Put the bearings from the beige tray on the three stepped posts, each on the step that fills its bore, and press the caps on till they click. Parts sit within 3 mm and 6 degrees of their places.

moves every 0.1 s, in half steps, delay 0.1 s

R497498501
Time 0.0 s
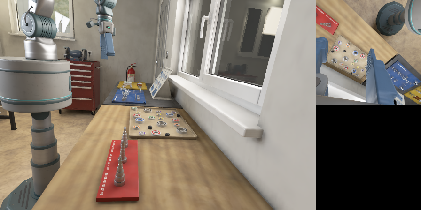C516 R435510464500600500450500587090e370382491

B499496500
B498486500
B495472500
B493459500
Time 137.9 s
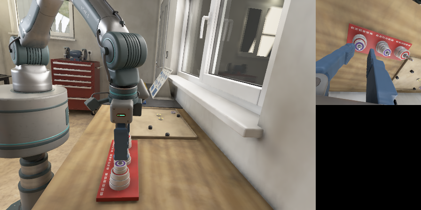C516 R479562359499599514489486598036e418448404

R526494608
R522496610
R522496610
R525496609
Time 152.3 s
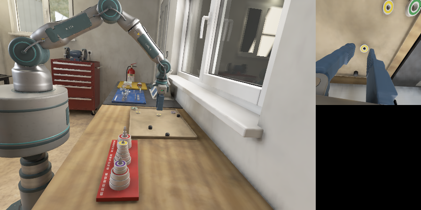C516 R509579505498599514489486598035e438455477

R500518504
R497506501
hold
hold
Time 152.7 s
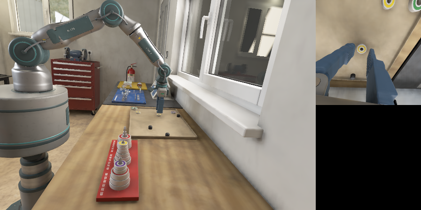C516 R509582506498599515489485598035e439457478

R498498499
hold
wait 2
R497506501
R500516500
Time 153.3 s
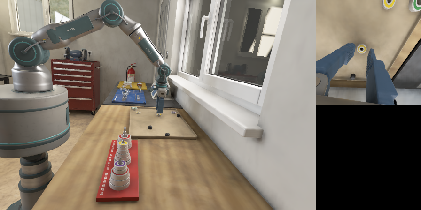C516 R509582506499599515489485598035e439458478

R500526500
R500528500
R497522501
R497512501
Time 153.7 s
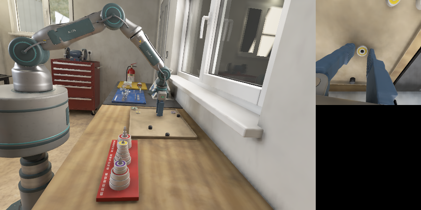C516 R509588506498599515489485598035e441461478

hold
hold
R496502500500500500465
hold
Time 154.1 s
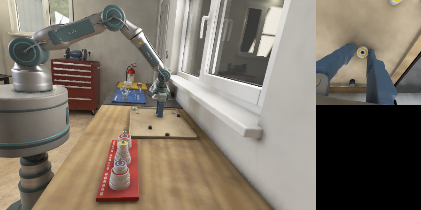C516 R509589506499599515489485598035e441462479

hold
hold
R497498501
R497486501
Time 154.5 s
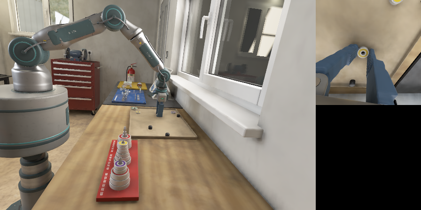C516 R509589506499599515489485598028e441462479

R496468498
R494440486
R491424469
R485436438
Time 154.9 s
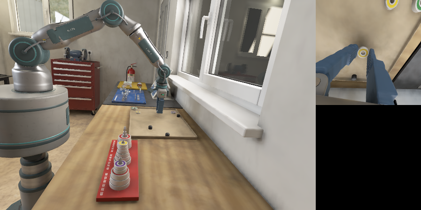C516 R509579502499599515489485598028e437454476

R480458411
R479474397
R477478392
R474482392
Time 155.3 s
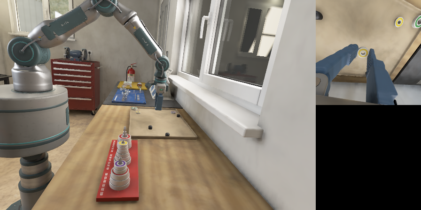C516 R504572481499599516489484598028e434446464

R476480393
R476482393
R476482393
R476480393
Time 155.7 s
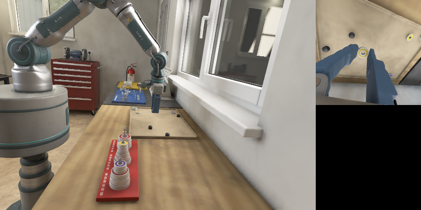C516 R500569458499599516489484598028e430441452

R474480392
R474482392
R476480393
R476482393
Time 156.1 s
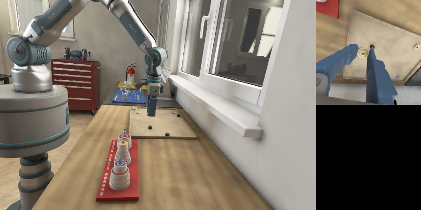C516 R495565434499599516489484598028e426438440

R476482393
R477486392
R477488392
R476494393
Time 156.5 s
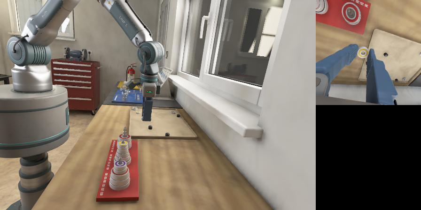C516 R490562411498599516489484598028e423439428

R476496393
R474498392
R475496391
R474496392
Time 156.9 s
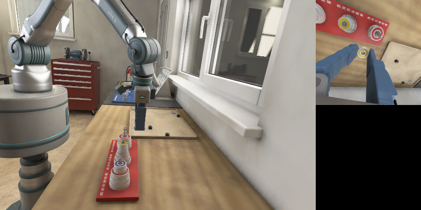C516 R485562387498599516489484598028e421442416

R476496393
R476498393
R477498396
R478502408
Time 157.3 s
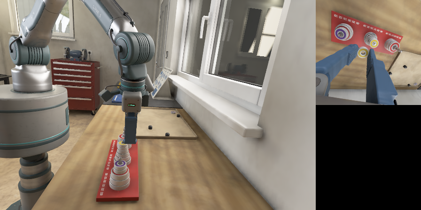C516 R481562364498599516489484598028e419448405

R482506426
R488510453
R493512478
hold
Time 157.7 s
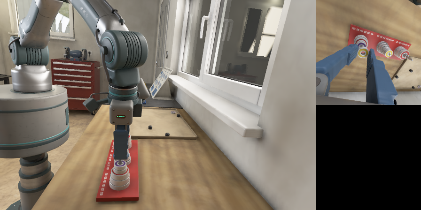C516 R478564352498599516489484598028e418454398

hold
R497496501
hold
R497498501
R497502501
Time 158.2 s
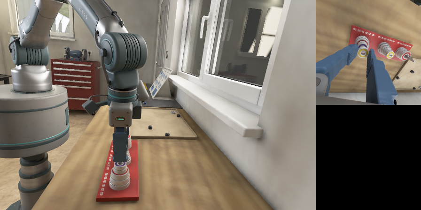C516 R478565352498599515489485598028e418454398

R496506503
R496506503
R499506502
R499506502
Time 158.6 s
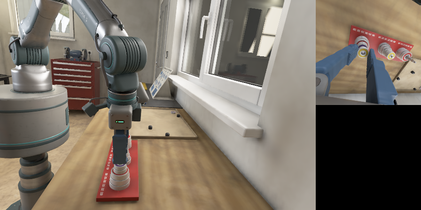C516 R478567352498599515489485598028e419455398

R497506501
R497506501
R497506501
R497506501
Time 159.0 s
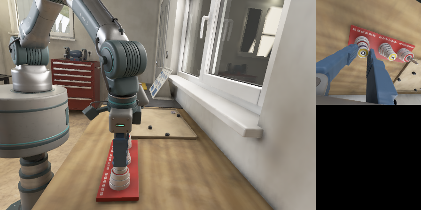C516 R478569353498599515489485598028e419456397

R497508501
R497508501
R497506501
R497502501
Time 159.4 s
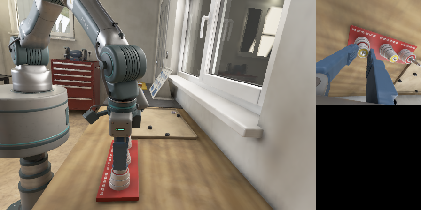C516 R478571353498599515489485598028e420457397

hold
hold
R497498501
hold
hold
hold
R497496501
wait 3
R497498501500500500518
hold
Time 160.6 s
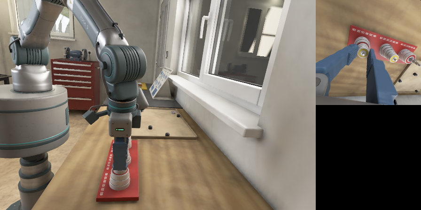C516 R478571353498599515489485598031e420457397

hold
hold
R497494501
R498482499
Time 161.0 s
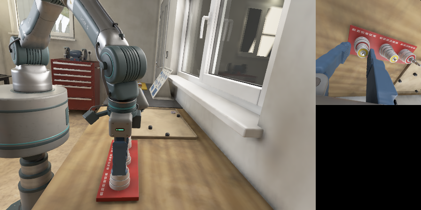C516 R478571353498599515489484598046e420457397

R498468504
R496456521
R495454545498500499500
R493468575
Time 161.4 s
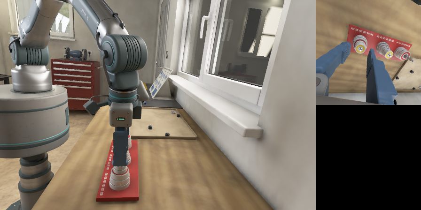C516 R478563357498599515489485598046e418450401

R492486599498500499500
R492496608496500500500
R492496608496500500500
R491496610496500500500
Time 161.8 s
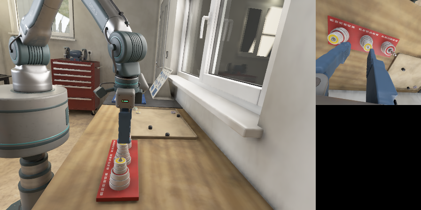C516 R477562379499599511489489599046e416439414

R491496610496500500500
R491498610496500500500
R492498608496500500500
R491498610496500500500
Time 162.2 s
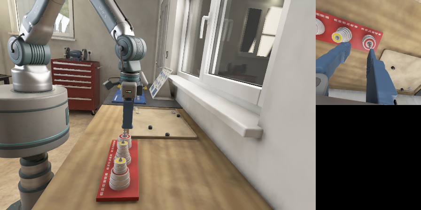C516 R475562403499600507489493599046e414432428

R491498610496500498500
R491498610496500498500
R492502608496500500500
R492506611496500500500
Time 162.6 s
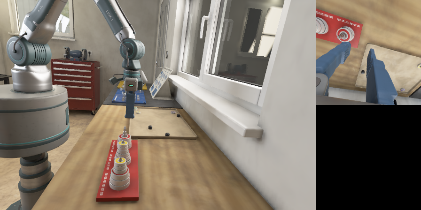C516 R474562427499600502489498599046e413427441

R492508611496498498500
R491508610496500498500
R490508607496500500500
R492510608496500500500
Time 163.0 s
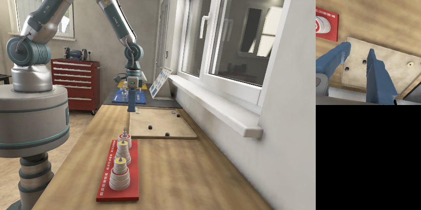C516 R473565450500600498489502599046e413426454

R491510610496500500500
R491510610496500498500
R492510608496500498500
R492510608496500498500
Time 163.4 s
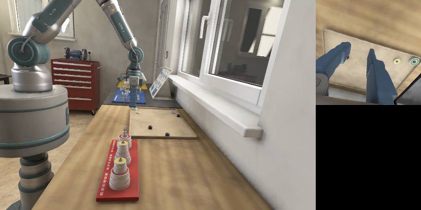C516 R471567474501600493489507599046e414428467

R492510608496500500500
R491510610496500500500
R491510610
R492510608498498499500
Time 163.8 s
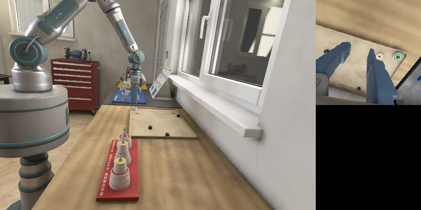C516 R470570498501599489489511599046e415432482

R492510608496498500500
R492512608496500500500
R493518602
R495530580
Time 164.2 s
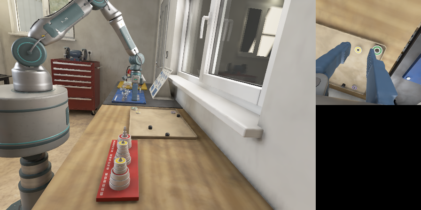C516 R469573521501599486489515598046e415438496

R494536555
R497532528
R500522509
R498512499
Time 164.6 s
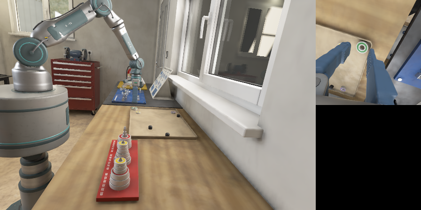C516 R468581529501599486489514598046e417444502

hold
hold
hold
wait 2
R502498496
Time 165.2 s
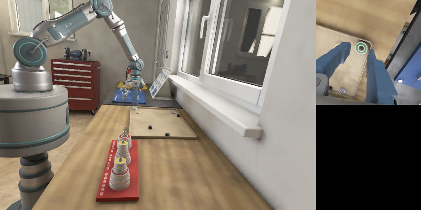C516 R468581529501599487489514598046e417444502

hold
hold
hold
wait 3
R499500488
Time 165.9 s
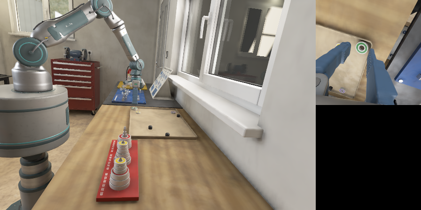C516 R468581529501599487489514598046e418445502

R499502475
R503504463
R504508462
R501514471498500499500
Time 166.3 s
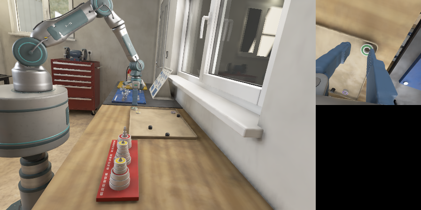C516 R469583522501599487489513598046e419444499

R499518484
R500514496
R501508498
R505502496
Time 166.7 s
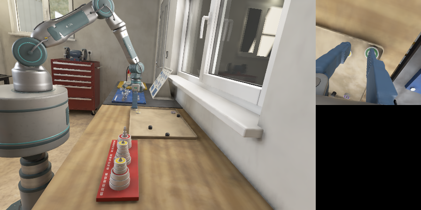C516 R470586520502599486489514598046e421446499

R510500494
R520500492
R526500489
R529500488
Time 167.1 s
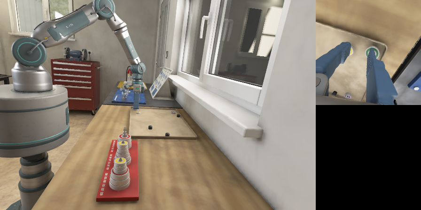C516 R473586519502599486489514598046e423447498

R529500488
R527500487
R527500487
R527500487
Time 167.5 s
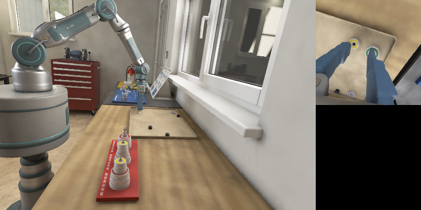C516 R480586516502599486489514598046e426449496

R529500488
R523500490
R517498493
R506488496504498500500
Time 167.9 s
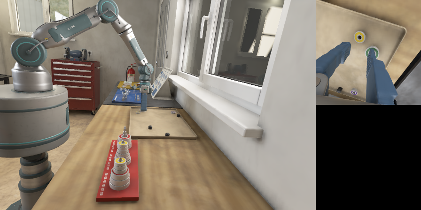C516 R485586515501599486489514598046e428451495

R500478504511498501500
R495476518521496502500
R493480530529494504500
R494486533529496504500
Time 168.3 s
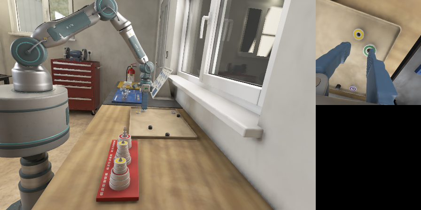C516 R485582518500600500485500599046e427447491

R497490528523498503500
R497494514513498502500
hold
R497498501
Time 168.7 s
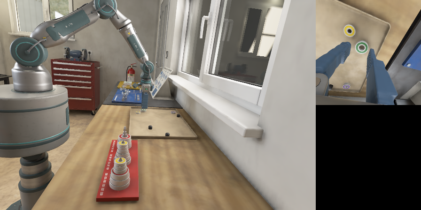C516 R484582522498599510484489598046e427447489

hold
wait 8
R493506501500492500500
R487514503500484500500
R488524501500484500500
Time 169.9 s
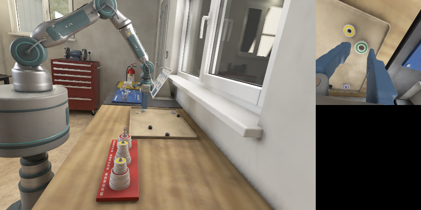C516 R483583522498599510480489597046e428448490

R494530499500490500500
R496526498
R498514499
R498504499
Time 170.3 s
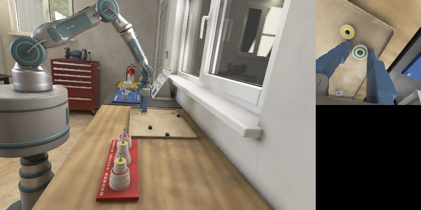C516 R483589523497599510474489596046e430451491

hold
hold
R498498499501500498460
R498498499501500498460
R497498501500500500460
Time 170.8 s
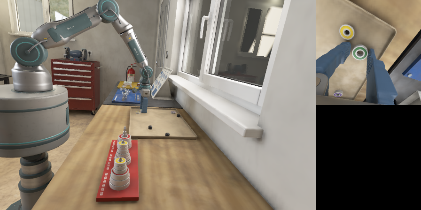C516 R483589522498599510474489596046e430451491

hold
R498498499500500500490
R498498499500500500490
R498490499500500500490
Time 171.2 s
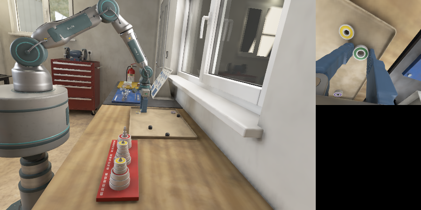C516 R483589523497599510474489596039e430451491

R498476499
R497454492
R498430479
R495428453
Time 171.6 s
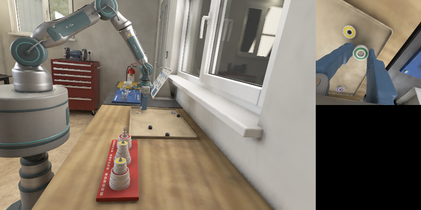C516 R482580521498599511474489596039e426445488

R491448421500502500500
R490470401499504502500
R491480392499504502500
R491482392497504501500
